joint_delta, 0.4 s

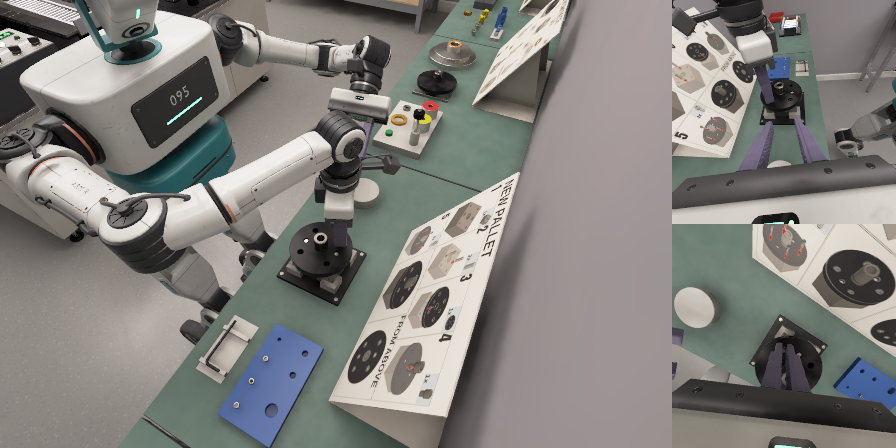R joints 96 11 -87 73 -86 95 39, 512 -23 92, 0 0 -100, 41 -91 0, 8. L joints 48 52 -32 111 -77 76 -34, 452 110 147, 12 -78 -62, -99 -15 0, 40. Torso joints 315. Base. Camera 710 -409 695, -29 54 -79, 89 46 -1

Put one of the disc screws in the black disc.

R499500500501499499501514
